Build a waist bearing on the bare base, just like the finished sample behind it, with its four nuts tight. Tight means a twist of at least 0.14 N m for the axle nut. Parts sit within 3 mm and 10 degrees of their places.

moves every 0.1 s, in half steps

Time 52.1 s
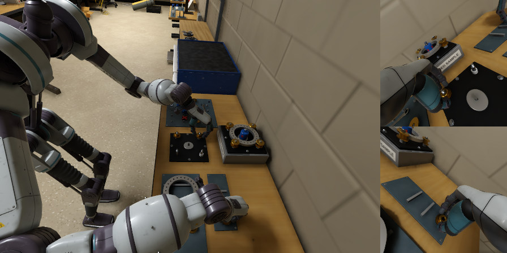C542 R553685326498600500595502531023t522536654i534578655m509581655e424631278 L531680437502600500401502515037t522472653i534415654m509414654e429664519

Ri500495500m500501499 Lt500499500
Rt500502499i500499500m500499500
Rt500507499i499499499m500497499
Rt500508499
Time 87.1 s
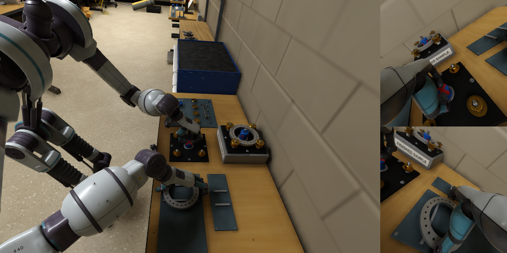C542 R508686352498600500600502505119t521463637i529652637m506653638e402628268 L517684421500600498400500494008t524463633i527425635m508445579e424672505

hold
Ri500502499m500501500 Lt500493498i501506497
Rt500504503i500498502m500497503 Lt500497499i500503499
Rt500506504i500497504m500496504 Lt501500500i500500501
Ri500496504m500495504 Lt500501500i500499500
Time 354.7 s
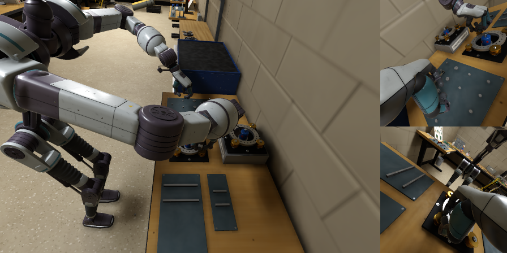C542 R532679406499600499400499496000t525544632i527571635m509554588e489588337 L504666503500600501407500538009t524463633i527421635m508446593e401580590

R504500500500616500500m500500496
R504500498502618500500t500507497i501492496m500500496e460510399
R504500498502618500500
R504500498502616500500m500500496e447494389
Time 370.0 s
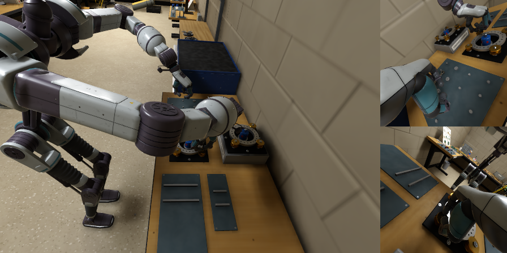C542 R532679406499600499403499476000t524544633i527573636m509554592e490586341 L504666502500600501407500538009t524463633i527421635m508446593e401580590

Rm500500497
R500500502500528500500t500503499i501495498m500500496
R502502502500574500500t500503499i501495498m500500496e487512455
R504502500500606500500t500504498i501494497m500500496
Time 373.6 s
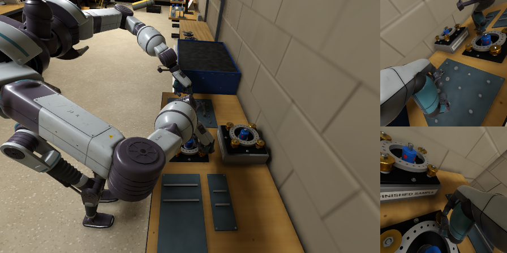C542 R532679403499600500572500431000t523543633i527570635m509556579e480596317 L504666502500600501407500538009t524463633i527421635m508446593e401580590

R502502500500484500500t500499500i500501500
R502502502500474502500
R502502500500450502500t500499500i500502500e484474461
R502500500500424502500t500498500
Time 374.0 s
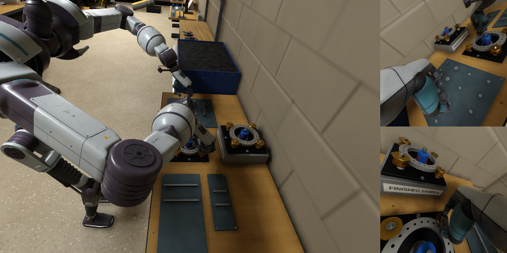C542 R533680404498600499588501452002t523541633i527571635m509556579e478594312 L505666503500600500407500538009t524463633i527421635m508446593e401580590

R502498498502402500500t500496500i499503500e459458419
R502500498502390500500t500496500e453456415
R504500498504392500500t500498500i499504500m500499504
R504500500504398502500t501501500m500498509e465452444
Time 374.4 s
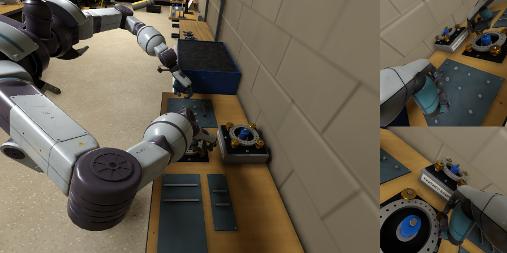C542 R533680404498600498597502524007t523538633i527575635m509555581e470585298 L504666502500600501407500538009t524463633i527421635m508446593e401580590

R504498500504412502500m500498509
R504496500504428500500i500501500m500500507e493448484
R500502502504438502500m500500505
R502500502504442502500t500500501
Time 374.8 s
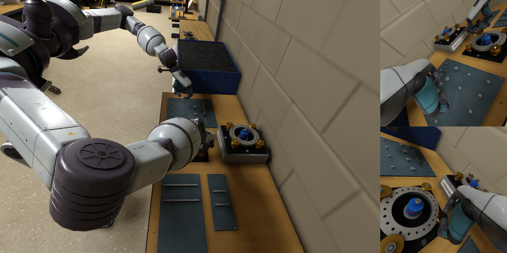C542 R533680404499600498573502569006t524539633i526577635m509554591e469575294 L504666502500600501407500538009t524463633i527421635m508446593e401580590

R504498502504448502500m500500503
R502498500502454502500e519448525
R504498500502458502500
R504498502502460500500e500520500
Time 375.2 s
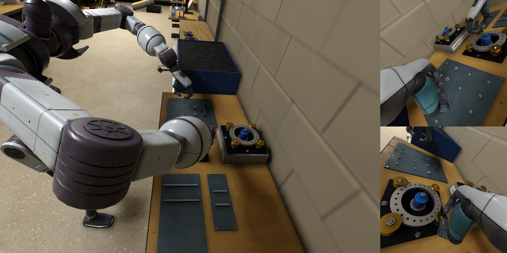C542 R534679404499600499547501589006t524539633i526577635m509554593e472566298 L505666503500600501407500538009t524463633i527421635m508446593e401580590

R502502502502460502500e491562487
R500502500500460502500
R500498502500452502500
R500500504500442500500
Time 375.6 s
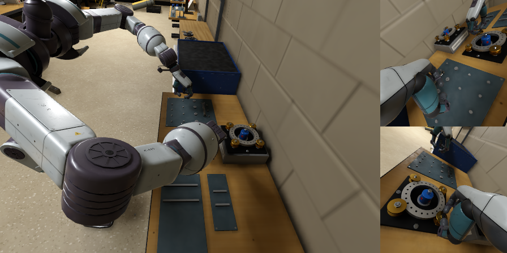C542 R534679404499600499516501599006t524539633i526577635m509554593e471577297 L505666502500600501407500538009t524463633i527421635m508446593e401580590

R500502504502434502500
R500500504502426502500e525544544
R500500504500410502500
R498500506498396502500e551524591
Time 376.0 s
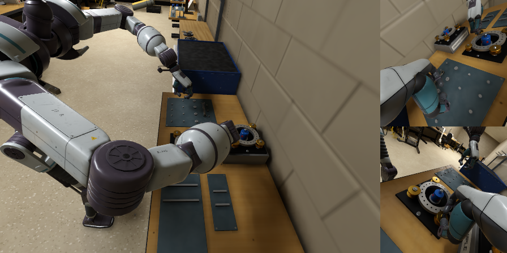C542 R534679405500600500460500591006t524539633i526577635m509554593e475587305 L504666502500600501407500538009t524463633i527421635m508446593e401580590

R498500506498388502500
R498500506498384502500e555502615
R496502504496382502500
R498498502494382500500e545484611
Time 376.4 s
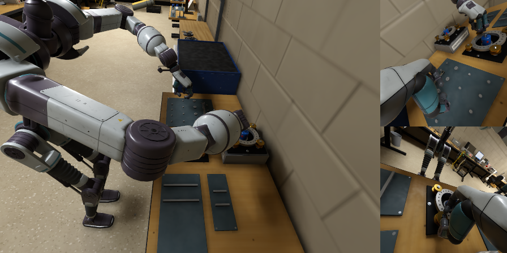C542 R533679406499600502406499533006t524539633i526577635m509554593e485589326 L505666503500600501407500538009t524463633i527421635m508446593e401580590

R496500500494384500500e536480600
R496500500494398500500
R498498500494438500500
hold
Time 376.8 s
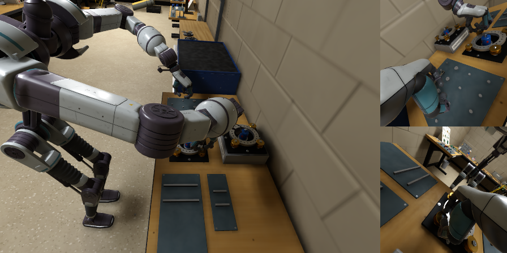C542 R532679406499600501403499476006t524539633i526577635m509554593e490587340 L504666503500600501407500538009t524463633i527421635m508446593e401580590

hold
hold
hold
Rt500501500
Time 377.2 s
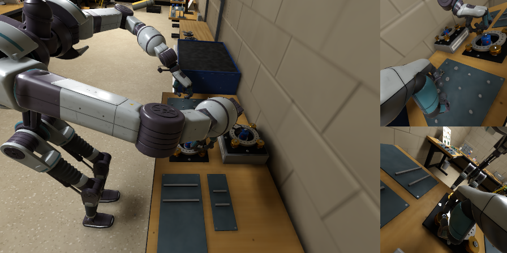C542 R532679406499600499403499476006t524539633i526577635m509554593e490586341 L505666502500600501407500538009t524463633i527421635m508446593e401580590

Rt500504500i500496500
Rt500505500i500495500
hold
Rt500504500i501495500
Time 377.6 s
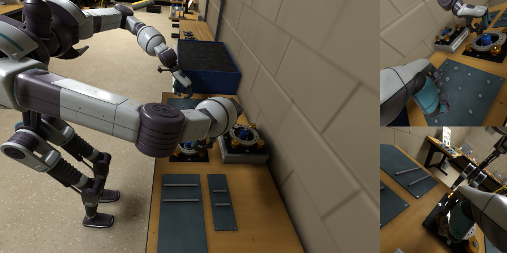C542 R532679406499600499403499476000t524544633i527573635m509554593e490586341 L505666502500600501407500538009t524463633i527421635m508446593e401580590

Rt500503500i500501500
Rt500499500i500499500
Rt500501498i500496498m500500499
Rm500500497
R500502500500532500500t501503498i501495498m500499496e497502484
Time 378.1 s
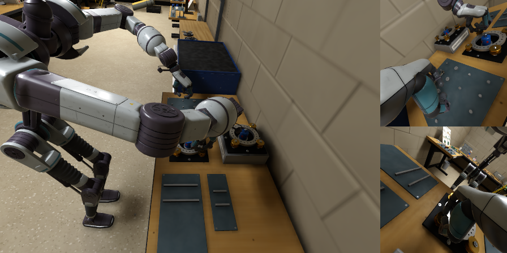C542 R532679406499600499403499476000t524544633i527572636m509554592e490586341 L504666502500600501407500538009t524463633i527421635m508446593e401580590

R502502500500578500500i501495498m500500496
R504502500500608498500t501505498i501495498m500500496e475516422
R504502498502616498500m500500496e466512406
R504502498502618500500i501494498m500500496
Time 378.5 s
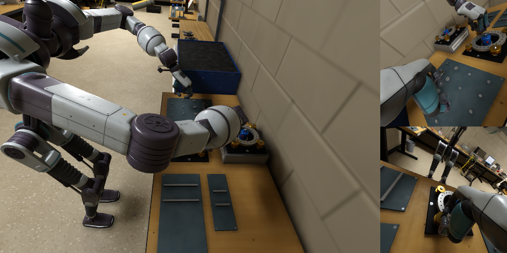C542 R533679406500600498408501539000t524544633i527571635m509554587e486588328 L505666502500600501407500538009t524463633i527421635m508446593e401580590

R504504498504620500500t501507497i501494497m500500496e451504389
R504504498504616498500
R504504496504612498500t501508497i501493497m500501497e446484397
R502504496504600498500
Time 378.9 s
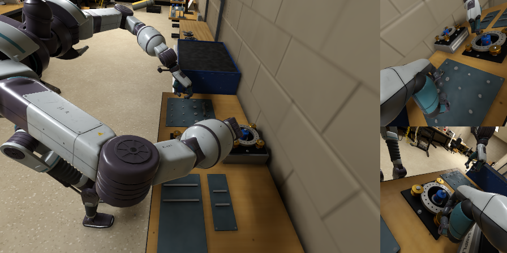C542 R534679406499600498466502594000t525544633i527571635m509554582e476587307 L504666502500600501407500538009t524463633i527421635m508446593e401580590

R502504498504584498500m500501497e464468438
R502504498502572498500
R502504500502566498500e486448473
R500504500502556498500e497436488
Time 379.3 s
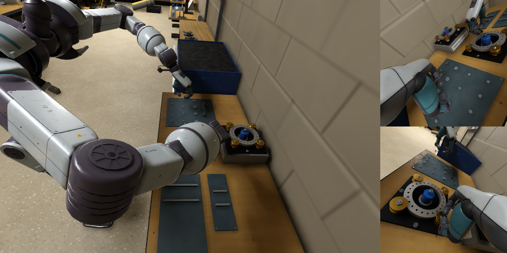C542 R534679405499600498520502598000t525543633i527570635m509555580e471578298 L504666502500600501407500538009t524463633i527421635m508446593e401580590

R500504500502546498500
R500504500502542500500
R500504500500540500500e502466502
R498506502500540500500e494500494
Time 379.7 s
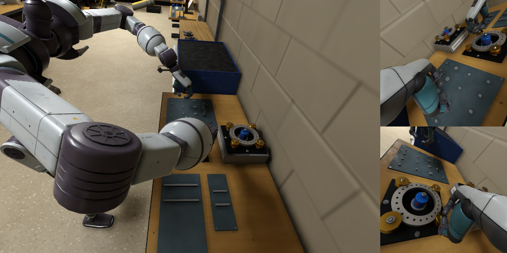C542 R534679404498600499549502587000t525543633i527570635m509555580e472567298 L504666502500600501407500538009t524463633i527421635m508446593e401580590

R498506502500544500500e481544477
R498506502500552500500e472582468
R500506500500562498500
R500504500500568498500
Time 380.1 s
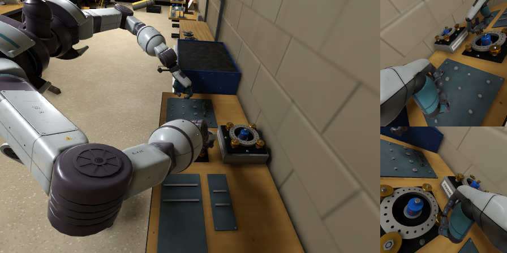C542 R534679404497600500577502564000t524543633i527570635m509555580e467579293 L504666502500600501407500538009t524463633i527421635m508446593e401580590

R500504500498578498500
R500504500498588498500e512554527
R498504500498598498500
R498504500498608498500e540548569
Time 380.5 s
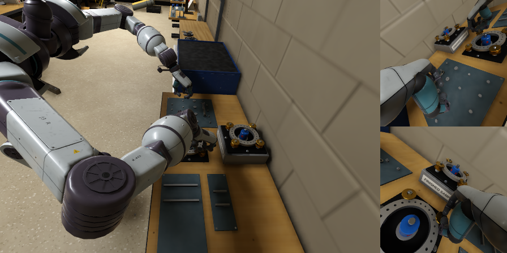C542 R533679403498600500600502509000t524543633i527570635m509555580e469590297 L504666502500600501407500538009t524463633i527421635m508446593e401580590

R498504500496616498500
R498504502496618498500e554538603
R498504502496600500500e546528595
R500504502494558500500
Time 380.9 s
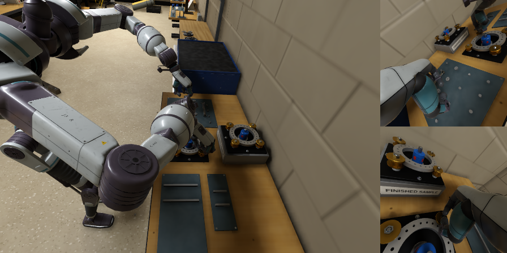C542 R532679403499600502577502437000t523543633i527570635m509555580e477598313 L504666503500600501407500538009t524463633i527421635m508446593e401580590

Rt502510496m500501499
hold
hold
R504504500500498500500t501506498i501496498
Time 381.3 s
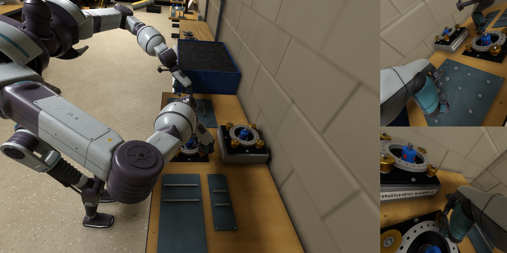C542 R532679403499600500571500430000t523543633i527570635m509556579e479599316 L504666502500600501407500538009t524463633i527421635m508446593e401580590

R504504500500492500500t500501500i500499500
R502504500500484500500t500499500i500501500m500499501
R502504500500474500500
R502502500500450502500t501498500i500502500e486474461
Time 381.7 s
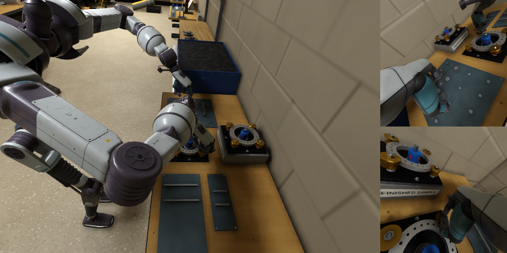C542 R532680404499600500578500438000t523542633i527571636m509555579e478598314 L505666502500600501407500538009t524463633i527421635m508446593e401580590

R504502500500424502500
R504500498500402500500t500495500i499504500e461454420
R502500496502392500500t500495500
R504498498504394500500e456452425
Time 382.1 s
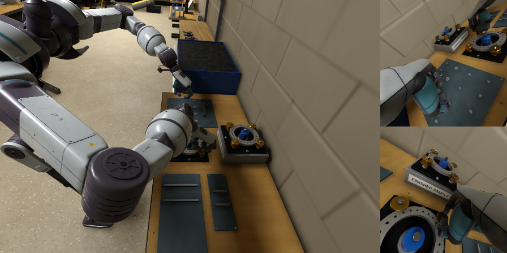C542 R533680404499600498600501496007t524538633i527575636m509555580e472590301 L505666502500600500407500538009t524463633i527421635m508446593e401580590

R502500500504400502500t500499500i500502500m500499505
R504498502504410500500t500502500m500499508e480450463
R504498500504424500500t500503500m500499509
R502498502504434502500m499500507
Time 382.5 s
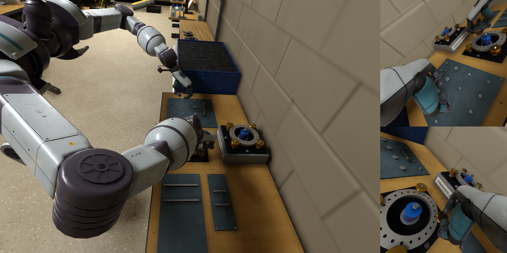C542 R533680404499600498583502556007t524538633i527576636m509554587e468580294 L505666502500600501407500538009t524463633i527421635m508446593e401580590

R502498502504438502500m499500505e515432513
R504500500504444502500m500500504e524424528
R506498500502454502500
R504498500502460502500e511486515
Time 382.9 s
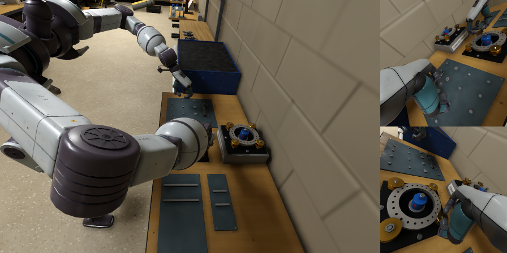C542 R534680404499600499555502584006t524540633i527577636m509554593e472568297 L505666502500600501407500538009t524463633i527421635m508446593e401580590

R502498502502460502500e498530498
R502500500502458500500
R502500502500456500500
R500502502500448502500
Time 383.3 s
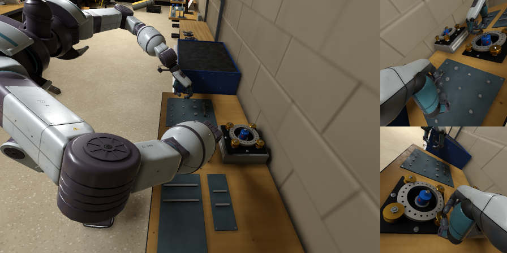C542 R534680404499600499528501596006t524540633i527577636m509554593e471575297 L505666502500600501407500538009t524463633i527421635m508446593e401580590

R500500504500438502500
R500500504502432502500e516548531
R500500506500422500500
R500502504500406500500e544530575
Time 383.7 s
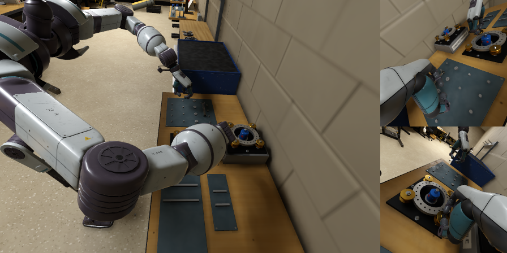C542 R534679405500600500480500598006t524540633i527577636m509554593e474585303 L505666502500600501407500538009t524463633i527421635m508446593e401580590

R498502504498392502500
R498500504498386502500e557512612
R498500506496384502500
R498500504496384500500e549492615
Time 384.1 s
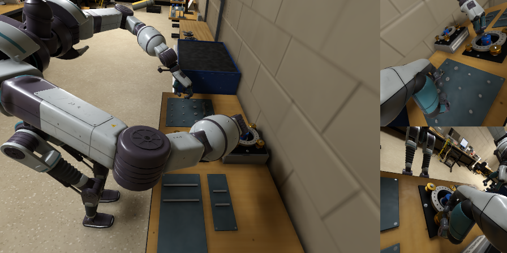C542 R533679406500600502417499555006t524540633i527577636m509554593e484589322 L505666502500600501407500538009t524463633i527421635m508446593e401580590

R496502502494382500500
R496500498494382500500e534478596
R496498500494408500500
R500498498494452500500
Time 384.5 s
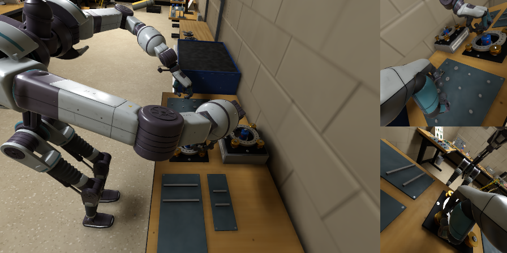C542 R532679406499600502402499481006t524540633i527577636m509554593e490586339 L505666503500600501407500538009t524463633i527421635m508446593e401580590

hold
hold
hold
hold
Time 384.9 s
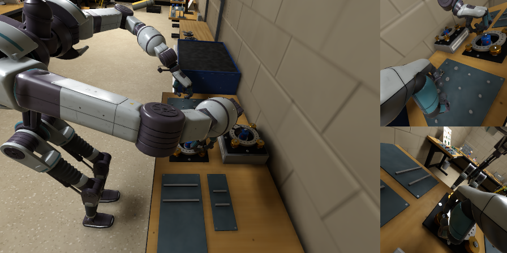C542 R532680406499600500403499475006t524540633i527577636m509554593e490586341 L505666502500600501407500538009t524463633i527421635m508446593e401580590

Rt500501500i500498500
Rt500505500i500495500
Ri500495500
Ri501494500
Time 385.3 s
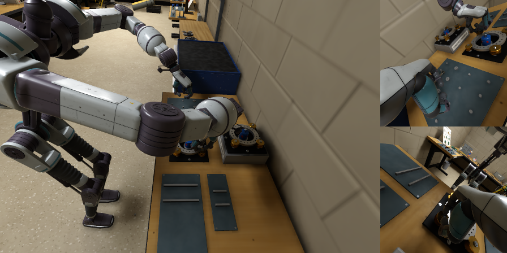C542 R532680406499600500403499475000t524543633i527573636m509554593e490586341 L505666502500600501407500538009t524463633i527421635m508446593e401580590

Rt500503500i500500499
Rt500499500i500498499
Rt501502498i501496497m500500499
Ri501495498m500500497
R500500500500508500500m500499496
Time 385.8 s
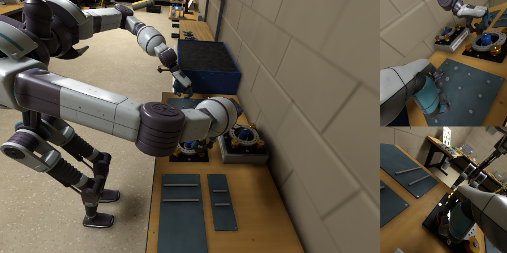C542 R532680406499600499403499476000t524544632i527572636m509554591e490586341 L504666502500600501407500538009t524463633i527421635m508446593e401580590

R502500500500546500500t501503499i501494498m500500496e493506476
R502502502500588498500m500500496
R504502500500612498500t500504498i501494497m500500496e473516418
R504502498502618500500t500505498i501493497m500500496e464512404
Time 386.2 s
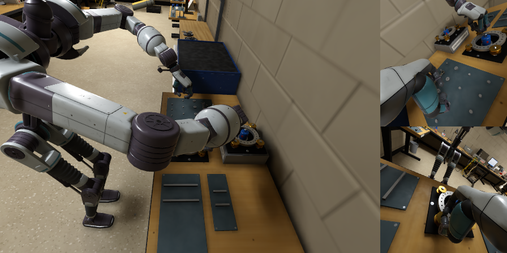C542 R533680406500600498407501536000t524544633i527571636m509554586e487588331 L505666502500600501407500538009t524463633i527421635m508446593e401580590

R506504498504618500500t500506498m500500496
R506504498504618500500i501493496e449502389
R504504498504614498500t501507497i502492496m500501497
R504504498502610498500e448478403
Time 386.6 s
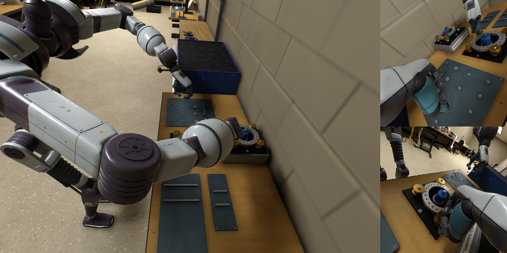C542 R534680406499600497462502593000t525544633i527571635m509554582e478587311 L504666502500600501407500538009t524463633i527421635m508446593e401580590

R502504498504596498500m500501497
R500504498504580498500e467466442
R500504498504570498500
R500504498502562498500e489444477
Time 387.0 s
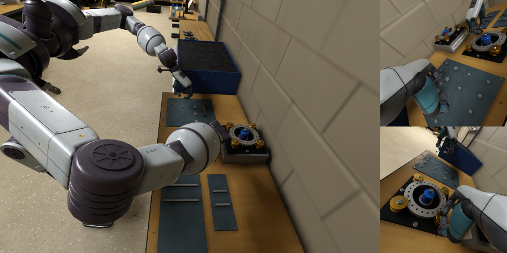C542 R534680405499600498518502598000t525543633i528570635m509555580e472580299 L504666502500600501407500538009t524463633i527421635m508446593e401580590

R500504500502554498500
R500504500502546500500t500509497m500501499
R498504500502542500500
R498504500500540500500e500476500
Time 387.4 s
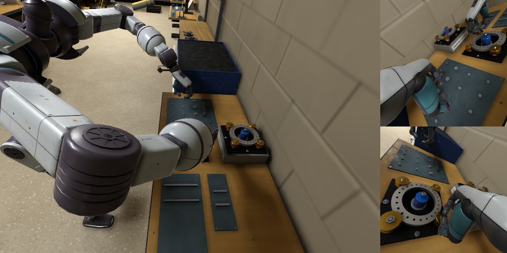C542 R534680404498600499549501587000t525543633i528570635m509556579e472569298 L504666502500600501407500538009t524463633i527421635m508446593e401580590

R498504500500540500500
R498506500500546500500
R498506500498552498500
R500504500498556498500
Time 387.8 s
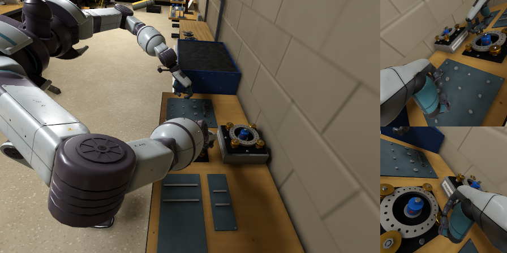C542 R534680404498600499575502566000t524543633i528570635m509556579e470573295 L504666502500600501407500538009t524463633i527421635m508446593e401580590

R500504500500558498500e492554496
R500504500500568498500
R500504500498586498500e513552525
R498504500498600498500
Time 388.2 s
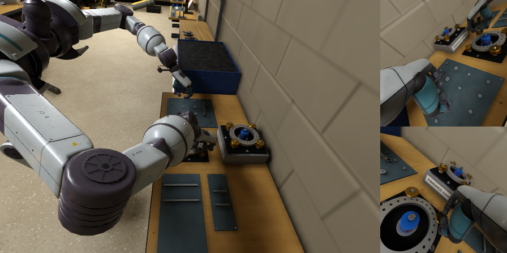C542 R533679403498600500598502519000t524543633i528570635m509556579e469583295 L504666502500600501407500538009t524463633i527421635m508446593e401580590

R498504500498610498500e540550569
R498506500496616500500
R498506502496618500500e552550601
R498506502496602500500
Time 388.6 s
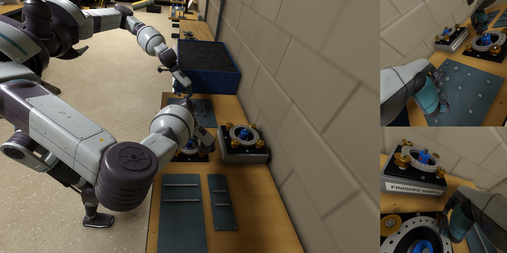C542 R532680403499600502582502442000t523543633i528570635m509556579e477593310 L504666503500600501407500538009t524463633i527421635m508446593e401580590

R500504502494558500500
hold
hold
hold
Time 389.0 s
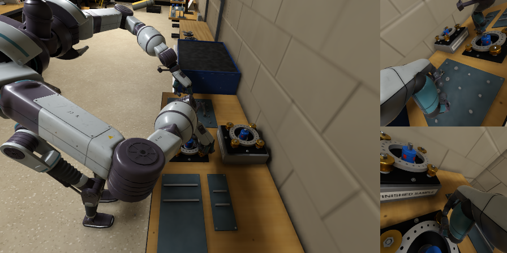C542 R532680403499600500571501430000t523543633i528570635m509556579e479597317 L504666502500600501407500538009t524463633i527421635m508446593e401580590

R504504500498496500500t501506498i500496498
R504504500498492500500t500501500i500499500
R502504500500486502500t500499500i500501500
R502504500500476502500e493484482
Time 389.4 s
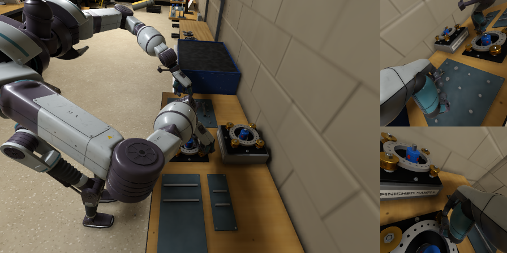C542 R532680404499600500576501435000t522543633i528571635m509556579e479596316 L504666503500600501407500538009t524463633i527421635m508446593e401580590

R502504498500450502500t500498500i500502500
R502502498500422500500t500498500i500502500e472464436
R502502498502400500500t501496500i500504500
R504498498502390500500t501496500e455454415
